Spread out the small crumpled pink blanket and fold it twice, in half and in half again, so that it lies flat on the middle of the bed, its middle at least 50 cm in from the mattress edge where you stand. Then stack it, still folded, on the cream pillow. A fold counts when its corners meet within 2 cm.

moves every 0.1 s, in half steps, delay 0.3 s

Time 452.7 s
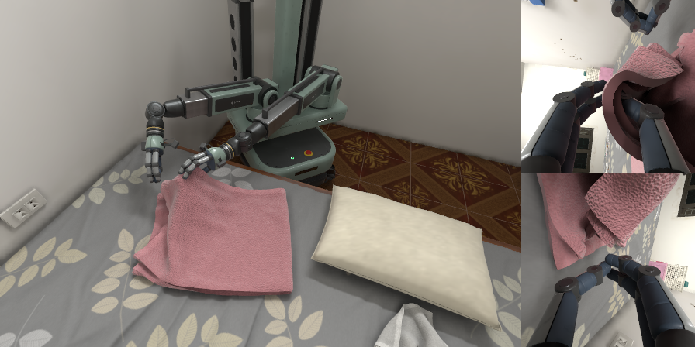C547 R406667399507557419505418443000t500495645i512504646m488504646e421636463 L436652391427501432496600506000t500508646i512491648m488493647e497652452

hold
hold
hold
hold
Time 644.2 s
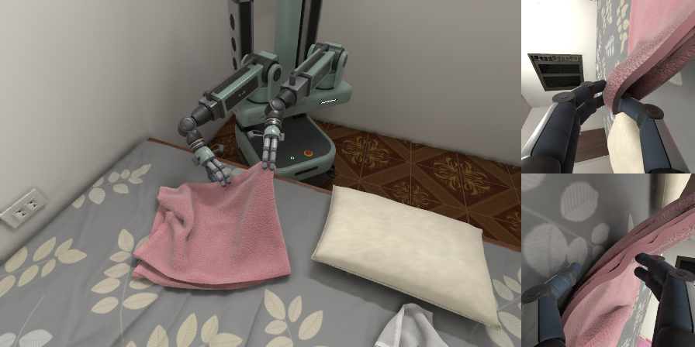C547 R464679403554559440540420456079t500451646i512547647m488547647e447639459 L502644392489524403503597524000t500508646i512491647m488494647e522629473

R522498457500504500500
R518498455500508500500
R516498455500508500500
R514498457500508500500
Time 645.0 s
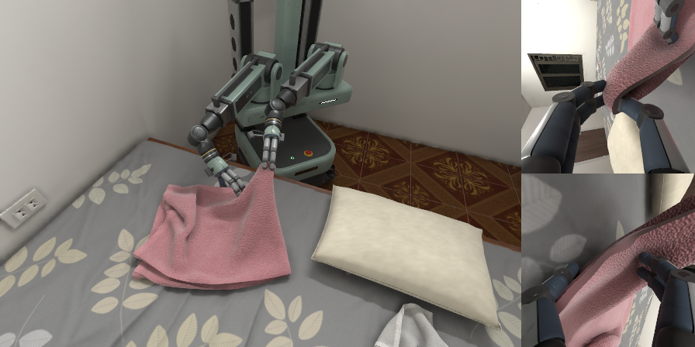C547 R475679391554560442541420456083t500449646i512549647m488549647e453639448 L502644392489524403503597524000t500508646i512491647m488494647e522629473

R468496496
hold
R496498500
hold
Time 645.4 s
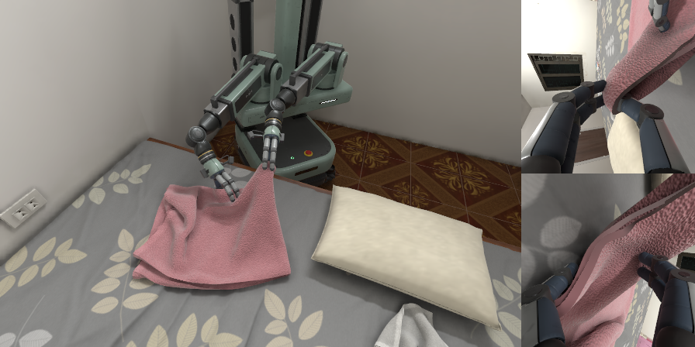C547 R468679388549559436535419453084t500449646i512550647m488550647e451639448 L502644392489524403503597524000t500508646i512491647m488494647e522629473

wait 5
R506500500500504502500 L500494508
R510502500502506502500 L497488516
R514504499504508504500 L495484520
R514504499504508504500 L495484522
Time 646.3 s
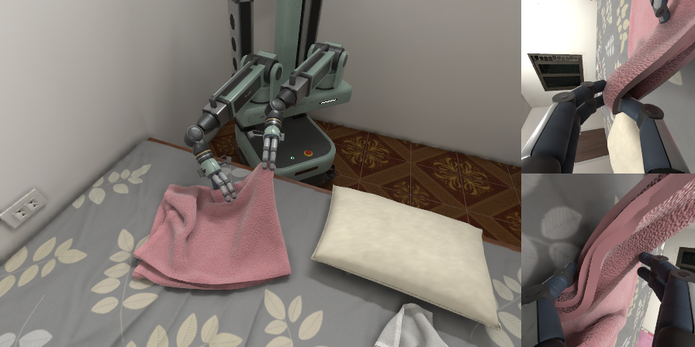C547 R467679388548559435534419452084t500449646i512550647m488550647e450639449 L502644392489524403503597524000t500508646i512491647m488494647e522629473

R510502498504512502500 L495484522
R506500496502514500500 L495484522
R502500492500516500500 L497484522
R500500492500518500500 L497484520
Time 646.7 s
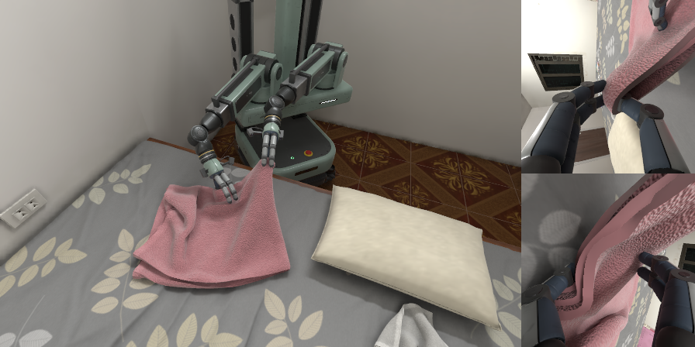C547 R468680387544561434534421449083t500450646i512550647m488550647e454639449 L501643395489524403503597524000t500508646i512491647m488494647e522628475

R500500492500518500500 L497484520
R500500492500516500500t500497500 L495486520
R500500494500512500500 L497488516
R500500496
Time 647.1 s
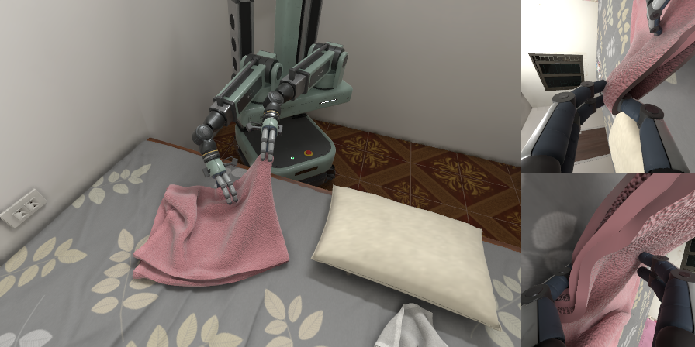C547 R469680387538562431529421446083t500450646i512550647m488550647e457638451 L501640399489524403503597524000t500508646i512491647m488494647e521626479

hold
L502498500
Rt500496499
hold
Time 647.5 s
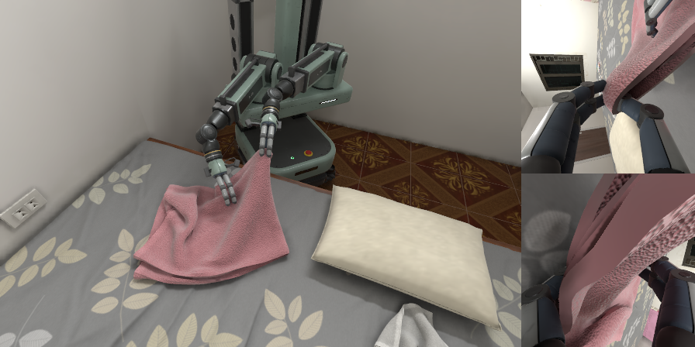C547 R468680386532562428525421443083t500450646i512550647m488550647e460638451 L500639402489524403503597524000t500508646i512491647m488494647e521624481

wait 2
R488496507494502498500t500498500i500499500m500499500 L504502500
R477492513490504496500t500502501i500498500m500498500 L506508498
R467490518488506497500t500507501i500495500m500495500 L510512498
R465488518488506495500t500508501i500495500m500495500 L510514498
R461490514488506497500t500510500i500493500m500493500 L512514497
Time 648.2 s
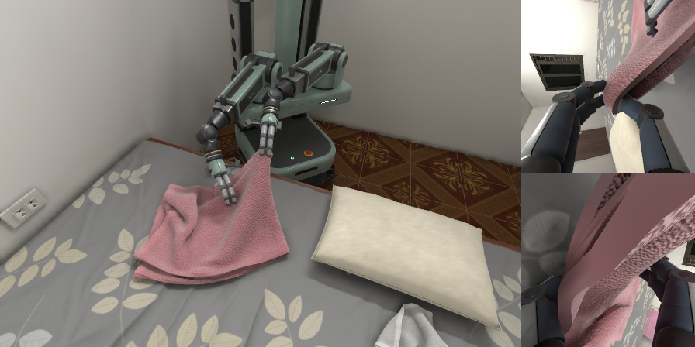C547 R468680386532561428524421444083t500449645i512550647m488550647e459638452 L500639402489524403503597524000t500508646i512491647m488494647e521625481

R457492512490508496500t500498500i500500499m500500499 L510514498
R453494512492508498500i500502500m500502500 L510514498
R451494512494510498500i500502500m500502500 L510514498
R450494510496508498500t500496499 L510514498
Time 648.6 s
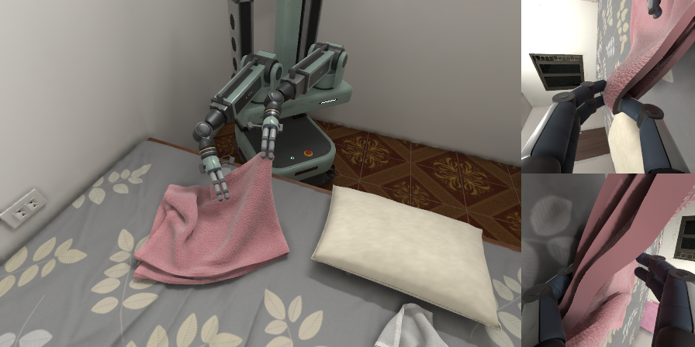C547 R462678388531555423520416449071t500457646i512545647m488545647e455640457 L501641401489524403503597524000t500508646i512491647m488494647e522627481

R450496510496510498500t500498499 L512514497
R450496508494510498500t500503500i500497500m500497500 L512514497
R450496510494510500500t500501500i500499500m500499500 L512512497
R450494510494510500500t500504500i500497500m500497500 L510512498
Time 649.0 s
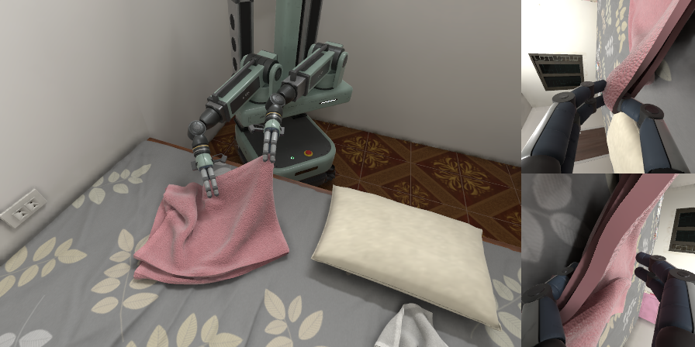C547 R452677390527551419516414451076t500453646i512546647m488546647e449641460 L503645400489524403503597523000t500508646i512491647m488494647e524629480

R454494510496508498500t500501500i500499500m500499500 L510512498
R468496508496506500500
L504504498
hold
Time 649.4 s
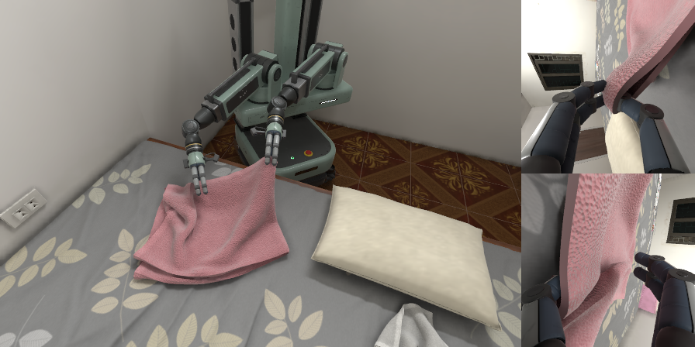C547 R444677392523548416513412453073t500454645i512544647m488544647e446642462 L505647400489524403503597523000t500508646i512491647m488494647e525631480

R500498500500500500500t500499500
R500498500
hold
Rt500498500
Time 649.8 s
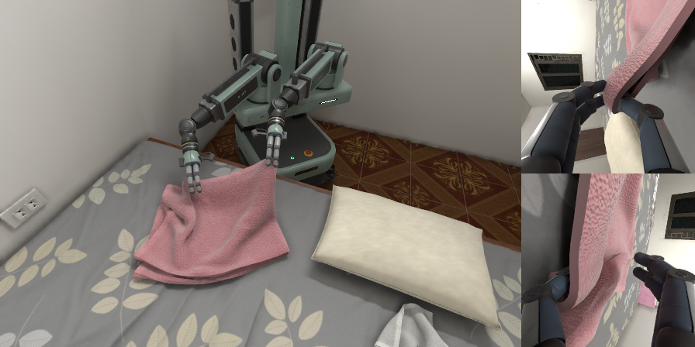C547 R440677393521547414511412455071t500456645i512544647m488544647e443643464 L505648399489524403503597524000t500508646i512491647m488494647e525632479

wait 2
R496488504492500498500t500500501 L508508502
R492480508486498497500t500501500 L514516501502500500500
R489474513480498495500t500504500i500497500m500497500 L518524499504500500500
R487472513478498495500t500503500 L518524499504500500500
R483480511484500497500t500503500i500497500m500497500 L518526499504500500500
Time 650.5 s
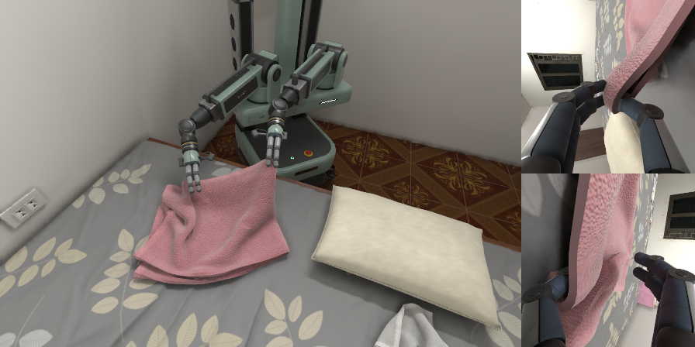C547 R440676393522545413511411456071t500455646i512544647m488544647e443643464 L506649400489524403503597524000t500508646i512491647m488494647e525632480

R476490507490504498500t500500499i500499500m500499500 L520526499504500500500
R472496505494506498500t500504500i500497500m500497500 L520526499504500500500
R470498503496506500500t500501500i500499500m500499500 L518526499504500500500
R468498504498506500500t500504500i500497500m500497500 L518526499504500500500
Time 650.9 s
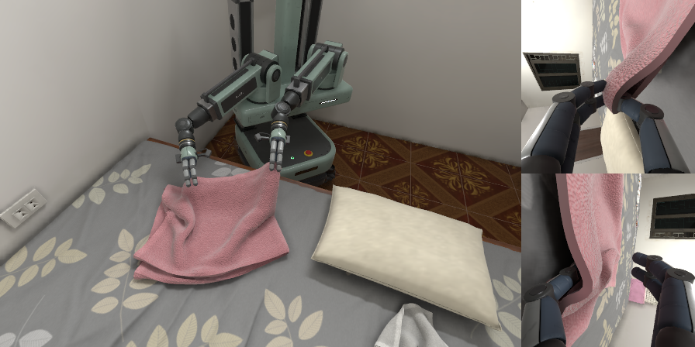C547 R437672395523535409509406466066t500458646i512541647m488541647e440645468 L509654399489526404503597526000t500508646i512491647m488494647e528635479

R470500503498508500500t500501500i500499500m500499500 L518526499504500500500
R468500504498508500500t500504500i500497500m500497500 L520526499504500500500
R470500505496508500500t500501500i500499500m500499500 L518524499504500500500
R480498503 L512516499
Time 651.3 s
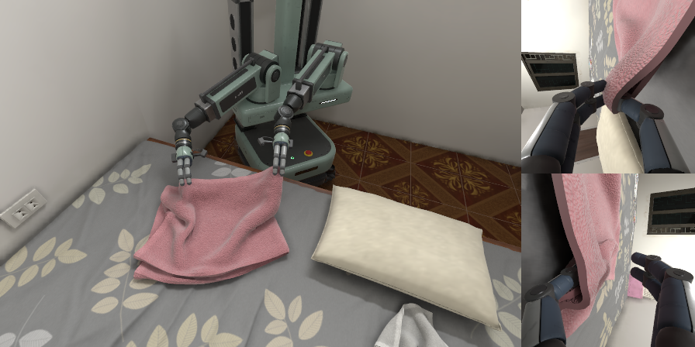C547 R431672396520532407507405468061t500460645i512539647m488539647e437646469 L512659399489529405503596528000t500508646i512491647m488494647e531638479

Rt500499500
R498498500 L504502500
hold
hold
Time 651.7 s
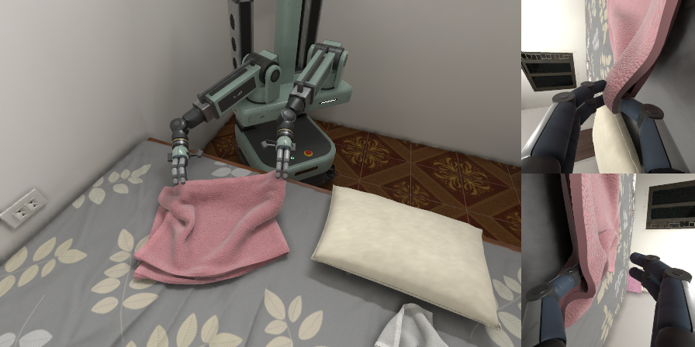C547 R427672396517531406505405470060t500461646i512538647m488538647e435647470 L514662399489530405503595530000t500508646i512491647m488494647e532640479

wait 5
R498506506508498502500
R497514512516496503500
R497520516522496503500
R495522518522494505500t500499500i500501500m500501500
R493518522518494503500
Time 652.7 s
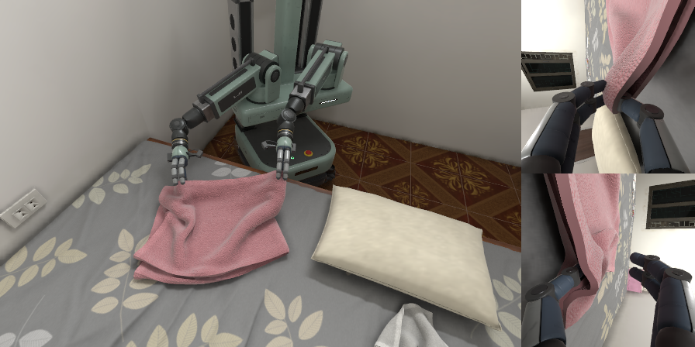C547 R427673397517533407506406468060t500461646i512538647m488538647e434646470 L514663399489530405503595530000t500508646i512491647m488494647e532640479

R491512528516492503500 L498494500
R490506533514492503500t500499500i500501500m500501500 L486470503498504500500
R490504533512492503500t500499500i500501500m500501500 L472442503494510500500
R488504533510492504500 L460422504492514500500
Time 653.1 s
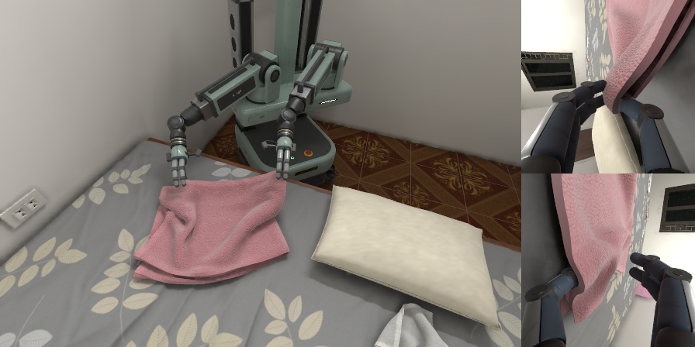C547 R426677400519544412509410457061t500460646i512538647m488538647e432644470 L514663399489530405503595530000t500508646i512491647m488494647e532640479

R492504532510492504500t500499500i500502500m500502500 L456416504492516502500
R501502524510494504500t500499500 L454414504492516502500
R513500513508494502500t500498500i500502500m500502500 L454414504492516502500
R522498507506494502500 L448424504492516502500
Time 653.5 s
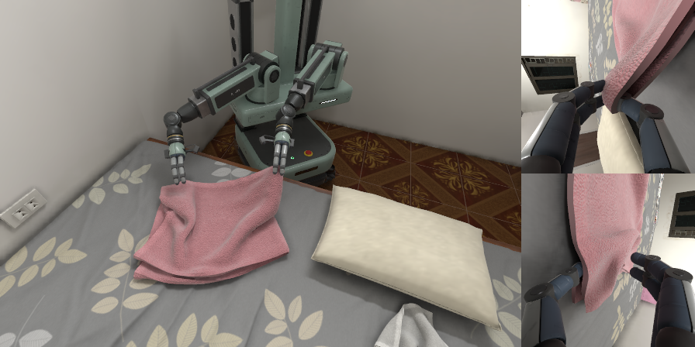C547 R424678405522550416513413452062t500460646i512539647m488539647e430643472 L510655399485528405505596528000t500508646i512491647m488494647e531635479

R524498503 L440434505494516502500
R526498503504496502500t500499500i500501500m500501500 L434442505494516502500
R526498503504496502500t500499500i500502500m500502500 L432444505494516502500
R526496503504494502500 L432446507494516502500
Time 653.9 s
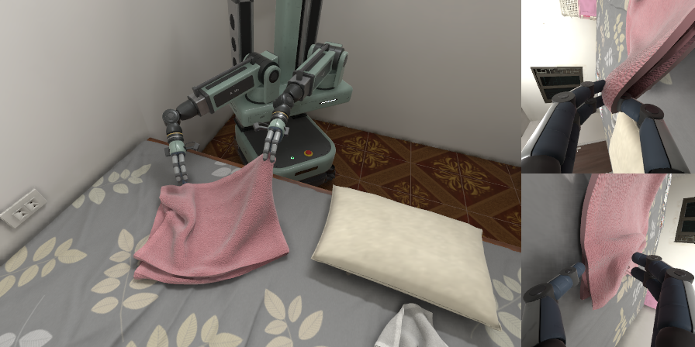C547 R425679409525554420516416448065t500458646i512541647m488541647e430641473 L502641400476524406506597523000t500507646i512491647m488494647e529626479

R526498503504494502500t500498500 L432446507494518502500
R524498503506496502500 L430446507494518502500
R524498503504496502500t500499500 L436448505494516502500
L454462504494512502500
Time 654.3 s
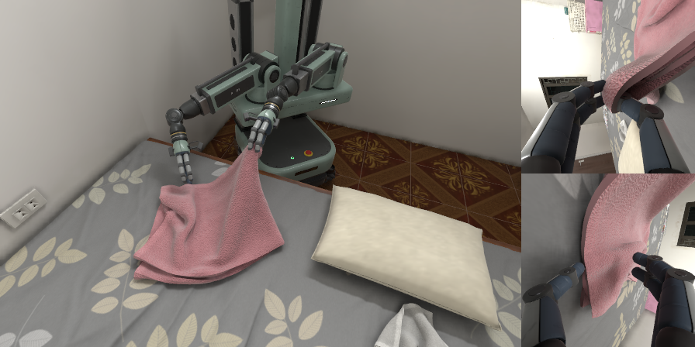C547 R430679409526557422518418446068t500457646i512542647m488542647e434640473 L488630401466520408507598519000t500507646i512491647m488494647e522619478

R510498502502498500500
hold
hold
hold
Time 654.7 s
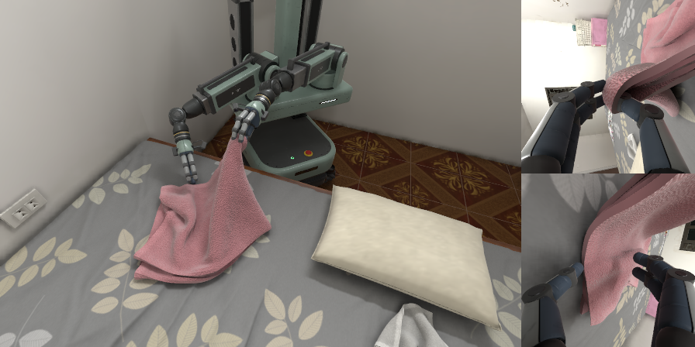C547 R434679410527558424520419445069t500456646i512542647m488542647e436639472 L478623402459517411508599516000t500507645i512491647m488494647e518615477

hold
hold
hold
hold
hold
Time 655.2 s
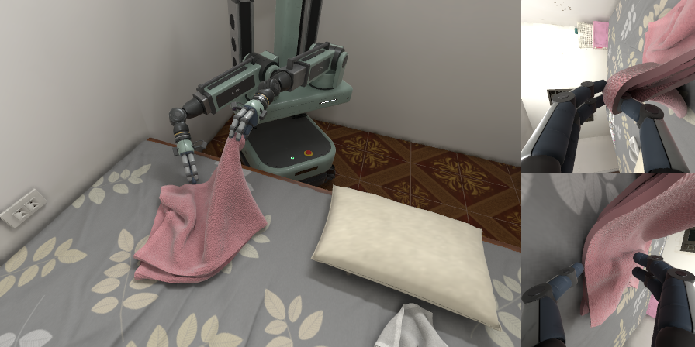C547 R434679410528559424520419445069t500456646i512542647m488542647e436639472 L477623402458517411507599515000t500507645i512491647m488494647e518615477

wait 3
R496498500500502498500 L488482501500504500500
R490496502500506496500 L476466501500506502500
R486496505500508492500 L466454502498508502500
R486496505502510492500 L464452502498510502500
R484498505502510492500 L464452502498510500500
R484496505502510492500 L464450502498510500500
R484496505500510492500 L464450502498510502500
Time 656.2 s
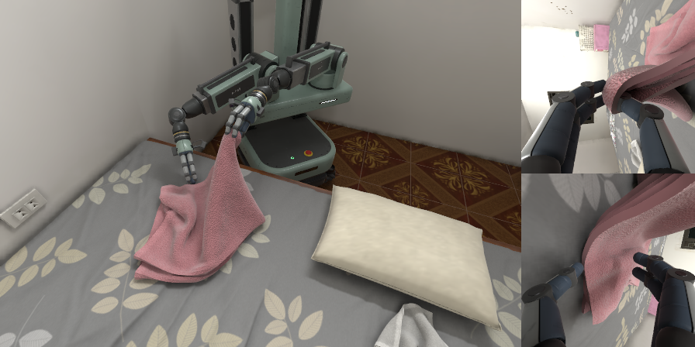C547 R432679410527558423516419444069t500456646i512542647m488542647e434639473 L473618402455516412507599514000t500507645i512491647m488494647e515611476

R486496505500510492500 L464450502498510502500
R486498505500510492500 L464452500498510502500
R484498505500510492500 L464450500498510502500
R484496507502510492500 L466450502496512502500
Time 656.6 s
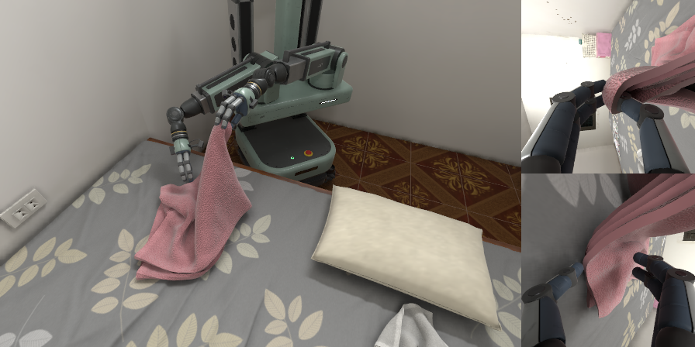C547 R429679411525557422508418443069t500456646i512542647m488542647e433639474 L467610402450515415508599513000t500507645i512491647m488493647e512604474

R484496507502508494500 L468454502498510502500
R490496504500506496500 L478466501498508502500
L488480501
hold
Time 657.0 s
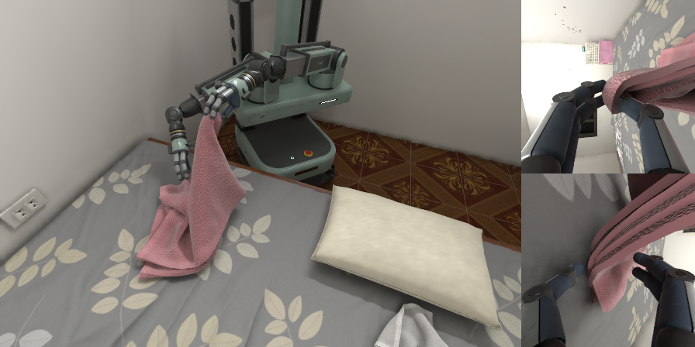C547 R426679412524556421501418442069t500456646i512542647m488542647e432640475 L460602402445514418508599512000t500507645i512491647m488494647e508598472

R502498500500500500500
hold
hold
hold
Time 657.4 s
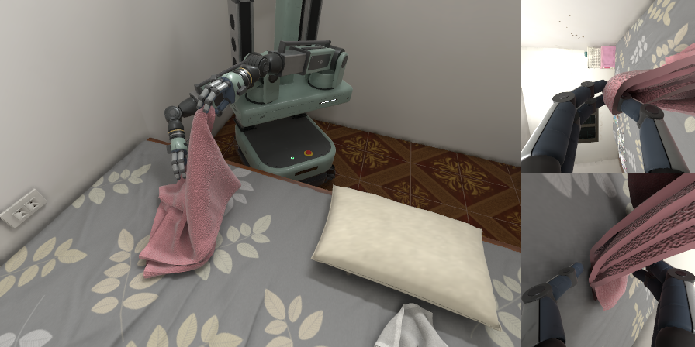C547 R425678412523556420498418442069t500456646i512542647m488542647e431640476 L458599402443513419508599511000t500507645i512491647m488493647e508597471

hold
hold
hold
hold
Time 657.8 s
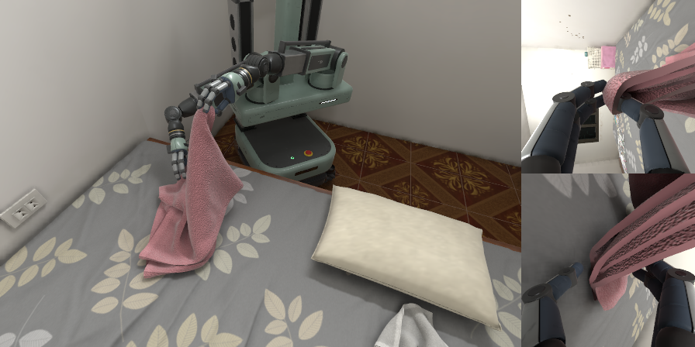C547 R426679412523556420498418442069t500456646i512542647m488542647e431640476 L458599402443513419507599511000t500507645i512491647m488493647e508597471

hold
hold
hold
hold
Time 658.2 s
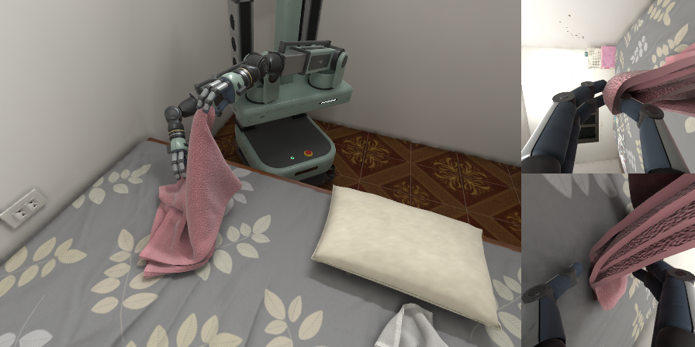C547 R426679412523556420498418442069t500456646i512542647m488542647e431640476 L458599402443513419507599511000t500507645i512491647m488493647e508597471

hold
hold
hold
R502498496501508486500t500497500i500503500m500503500
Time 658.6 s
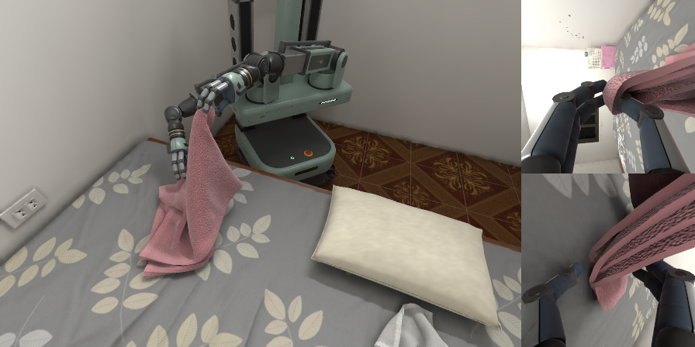C547 R426679412523556420498418442069t500456646i512542647m488542647e431640476 L458599402443513419507599511000t500507645i512491647m488493647e508597471

R502498492503514472500t500495500i500505500m500505500
R502500490504520462500
R500500490506520458500t500495500i500505500m500505500
R500502492506520458500i500504500m500504500
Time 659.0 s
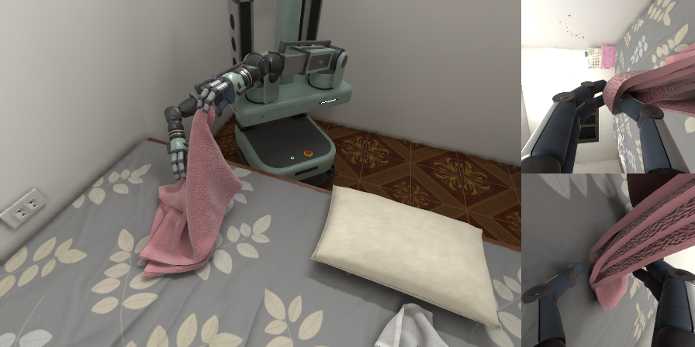C547 R426679411524555420491419442073t500454646i512544647m488544647e431641475 L458599402443513419507599511000t500507645i512491647m488493647e508597471

R502504490506520458500t500496500i500504500m500504500
R507506486502516466500i500503500m500503500
R513504479501512474500t500497500i500504500m500504500
R519504475497510480500
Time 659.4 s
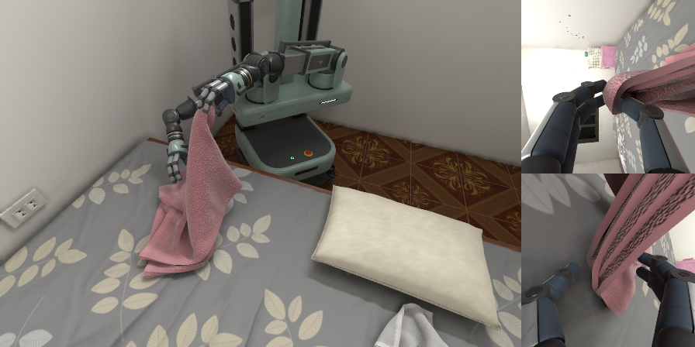C547 R426679410527552419467425442082t500450646i512549647m488549647e429642475 L458599402443513419507599511000t500507645i512491647m488493647e508597471

R519502471497508482500i500502500m500502500
R515502469497510488500t500499500
R508498468498512494500
R506498466500512498500
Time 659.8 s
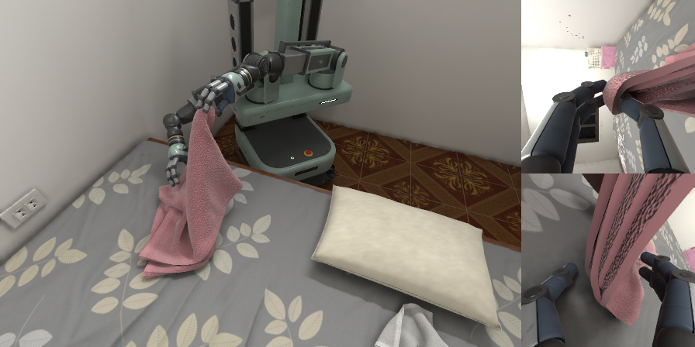C547 R428680406529547416450433445089t500447646i512553647m488553647e430646472 L458599402443513419507599511000t500507645i512491647m488494647e508597471

R504498466500514500500
R502498466500514502500
R502496466500514502500
R502496466500512500500
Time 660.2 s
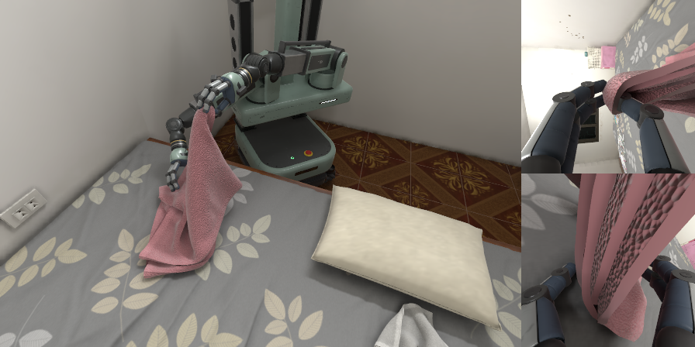C547 R429681401525545415445434449090t500446646i512553647m488553647e432647469 L458599402443513419507599511000t500507645i512491647m488494647e508597471

R504498468498512500500
R503498478
R503498488
R502496496500502500500
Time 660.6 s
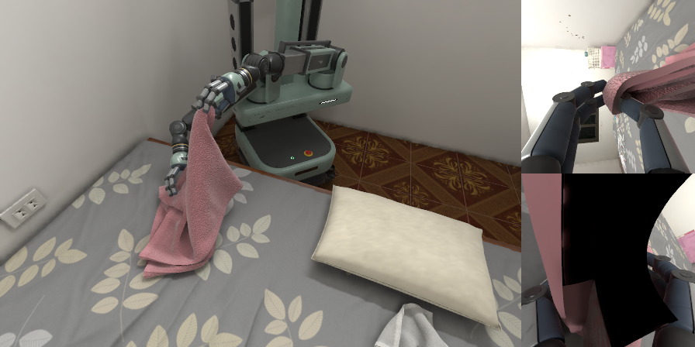C547 R429681394518545413441434454090t500446646i512553647m488553647e436647464 L458599402443513419507599511000t500507645i512491647m488494647e508597471

hold
hold
hold
R502498498502498506500 L522518501500496500500
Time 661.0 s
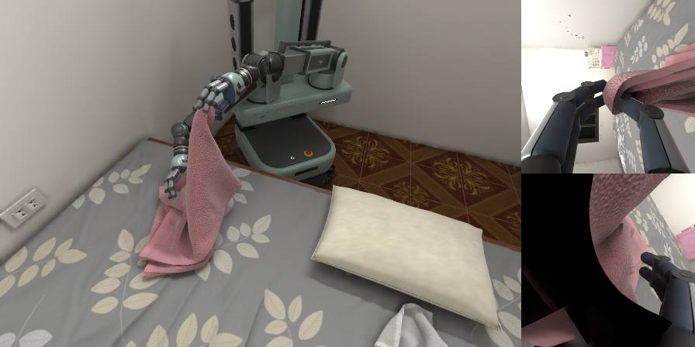C547 R429681392516545412440434455090t500446646i512553647m488553647e437647463 L458599402443513419507599511000t500507645i512491647m488494647e508597471

R504496496503496512500 L544540502502490498500
R504496492505494516500 L560558501502486498500
R506494492505494516500 L564562501502486498500
R506496492505492516500 L566562499502486500500
R506496494505492516500t500501500 L566562499502486500500
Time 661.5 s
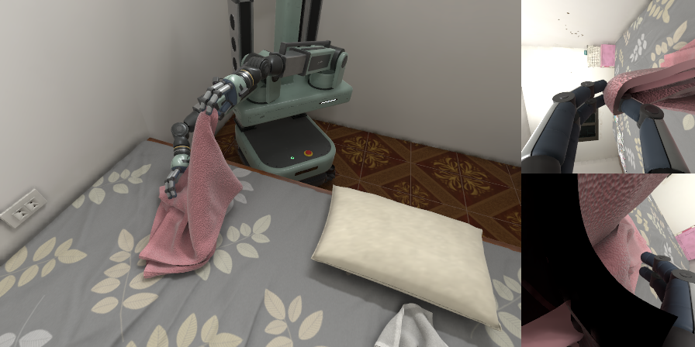C547 R430680392515547413443432454090t500446646i512553647m488553647e437646462 L462603402445514417508599512000t500507645i512491647m488494647e511601473

R506498494505492518500i500499500m500499500 L564562501504484498500
R506498492505494518500i500500499m500500499 L564562499504484498500
R506498494503492518500t500503500i500497500m500497500 L564564499504484498500
R506498496501492518500t500507500i500495500m500495500 L566566497504484498500
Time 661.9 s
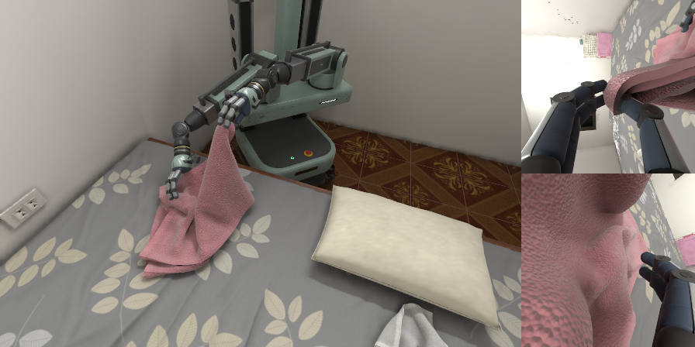C547 R430680391515551415452429449089t500447646i512553647m488553647e438644460 L473614402453515413507599513000t500507645i512491647m488493647e517610476

R506498498501492518500t500510500i500492501m500492501 L564568495506484498500
R506498498501492518500t500506500i500495500m500495500 L566566495506484498500
R506498500501492518500t500507500i500494500m500494500 L566566495506484498500
R506498500499490516500t500493500i500501500m500501500 L566566495506484498500
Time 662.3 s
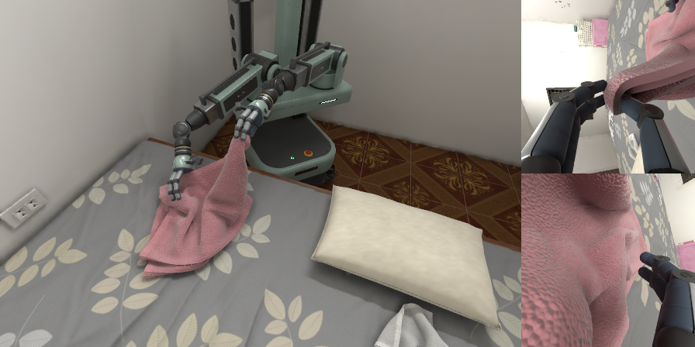C547 R431680390513554417462425446081t500452646i512550647m488550647e440642459 L484626402461518410507598516000t500507646i512491647m488494647e522618478

R506498500501490516500t500494500i500502500m500502500 L564566495506484498500
R506498498501490516500i500502500m500502500 L564568495506484498500
R506498498501490518500 L556566495508484500500
R506500500501492518500t500499500 L546566496508486500500
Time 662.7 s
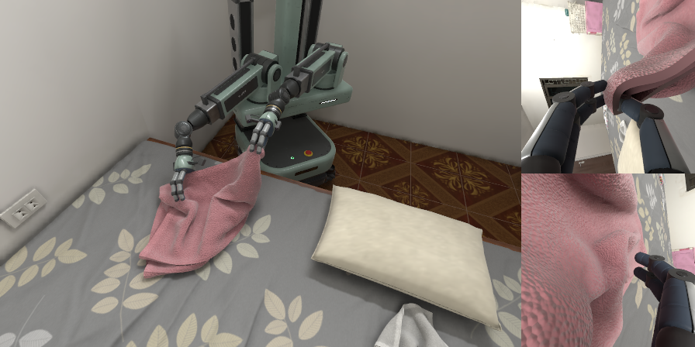C547 R432680390512555417471422444071t500457646i512544647m488544647e441642459 L494636401469521407507598520000t500507646i512491647m488494647e526624479

R504500500501492518500t500503500i500497500m500497500 L538564494508486498500
R504500500501490518500t500507500i500494500m500494500 L536564494508488498500
R504500498501490518500t500509500i500492500m500492500 L534564494510488498500
R504500500501490518500 L534564496510488498500
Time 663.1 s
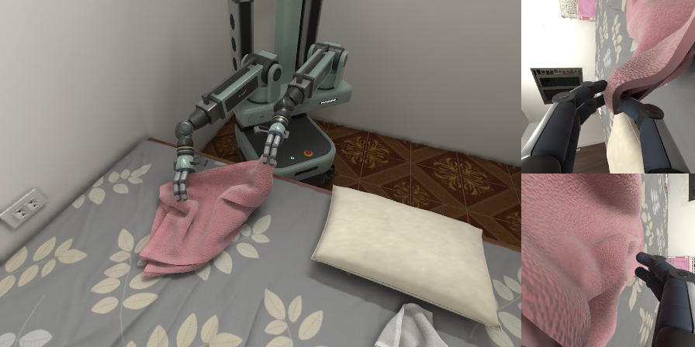C547 R433680389511557418484420442076t500454646i512546647m488546647e442641458 L505650400478525406505597525000t500507646i512492647m488494647e530633479

R504500500501490518500t500497500i500501500m500501500 L534564496510488500500
R504500500501490516500 L534562496510488500500
Rt500493500 L524542497
Rt500495500
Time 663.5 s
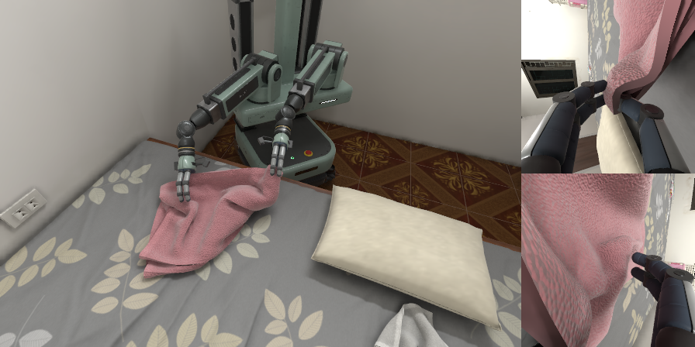C547 R433681389509558419494419441062t500461646i512540647m488540647e443641458 L510660399484530406505595529000t500508646i512492647m488494647e531638478

hold
Rt500496499
L502500500
hold
